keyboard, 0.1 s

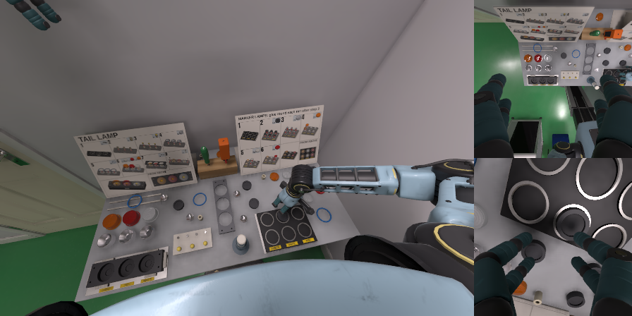R 200 649 232, 1 100 0, -81 0 -59, 50, tips 19 -33 131, 19 33 131, -19 33 131, -19 -33 131. L -360 67 304, 0 100 0, 98 0 18, 112, tips 19 66 131, 19 -66 131, -19 -66 131, -19 66 131. Base. Head -10 54. Camera 714, 0 81 59, 100 0 0

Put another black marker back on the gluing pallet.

R> d1 f6 w7 e2 x1 L> w1
